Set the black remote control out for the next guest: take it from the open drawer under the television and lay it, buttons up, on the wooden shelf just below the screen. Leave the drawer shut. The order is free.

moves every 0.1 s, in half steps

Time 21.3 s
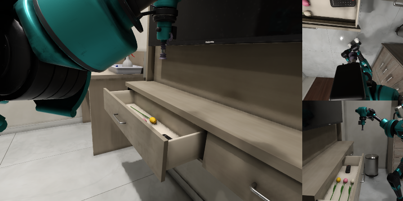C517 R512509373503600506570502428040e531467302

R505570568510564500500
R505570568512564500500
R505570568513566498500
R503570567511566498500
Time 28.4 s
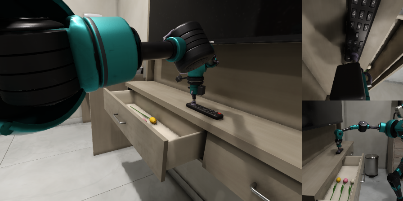C517 R553555417508600503438508422040e526499350

R477464492503500494500e517472474
R443476480506500489500e525456451
R416488471509500485500
R396500466511500482500
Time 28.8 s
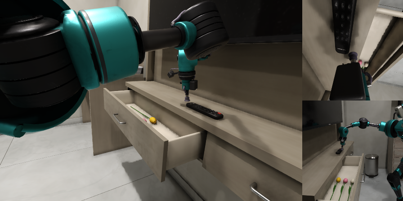C517 R542550413516598508439516422040e530490341

R387508462514500478500
R381510459512500478500
R379510459512500478500e478462512
R381510459512500478500e478482525
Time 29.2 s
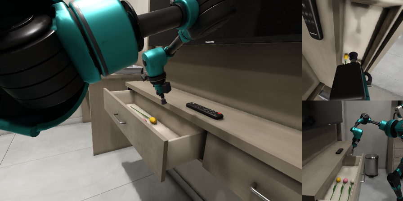C517 R516552404533593518444534425040e528480339

R383512460512500478500e474506542
R385520462512500478500e467526561
R398534468514500476500e454542577
R432564484514500476500e469590574
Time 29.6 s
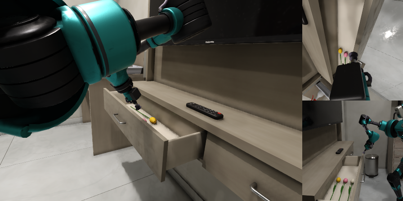C517 R491557396549583527452552429040e520484351

R462588497514500478500e494650548
R491588507511502482500e501648520
R510574512509502485500e500604502
R527546519506498491500e503544494
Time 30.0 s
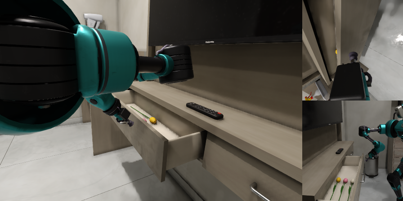C517 R487573397559574532459563434040e519513358

R541516523e510496490
R545500524503500496500e512480490
R547500524503500494500e512490488
R561498535506500491500
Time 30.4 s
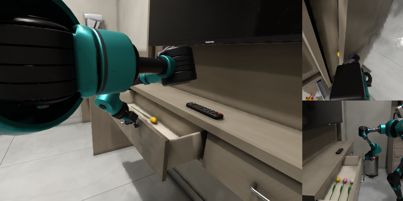C517 R496577402563569535463567435040e521511356

R574502541506500487500
R582500545509500485500
R584500545509500485500
R584500545509502485500
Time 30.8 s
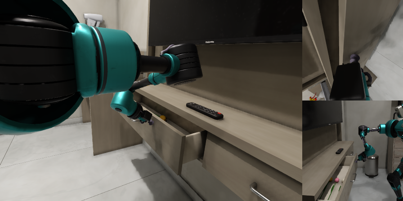C517 R509577410569562539469573439040e523510354

R582500545509502485500e508506491
R580500544506500487500
R578500542506500487500
R563500533506500489500
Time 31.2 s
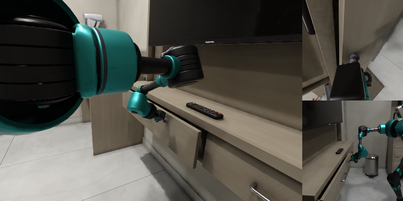C517 R527577420576550542478580444040e523511353

R547500522503500494500
R534500516
R526498513
R521500510
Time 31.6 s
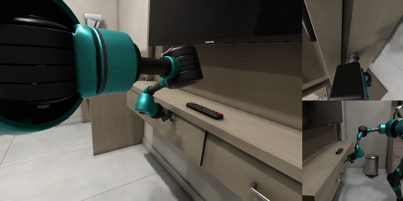C517 R534577424577548543480581445040e523512353

R519500507
R515500507
hold
hold
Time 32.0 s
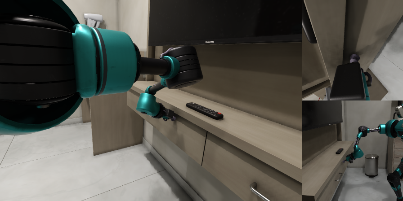C517 R535577424577548543481581445040e523512353

hold
R495498495
R476494484
R452490471500500500500e505496495
R433482462
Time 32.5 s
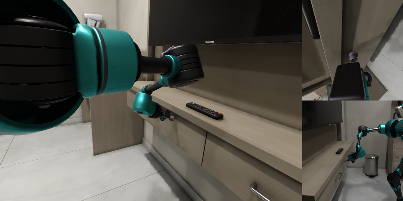C517 R530575421577547543481581445040e524511353

R428476459
R431474462
R447480468
R463484479
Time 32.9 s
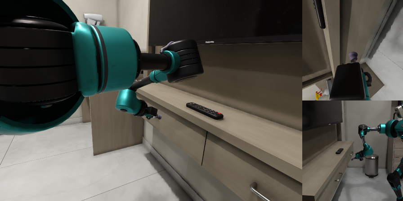C517 R515570413577547544481582445040e523508354

R480492488
hold
hold
hold
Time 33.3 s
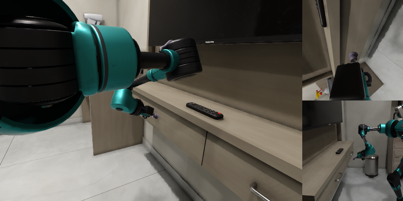C517 R513569411577547543481581445040e522507355

hold
hold
hold
hold
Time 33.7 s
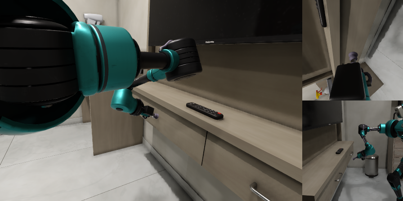C517 R513569411577547543481581445040e522507355

hold
hold
hold
hold
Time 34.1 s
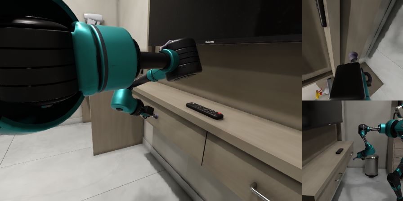C517 R513569411577547543481581445040e522507355

done
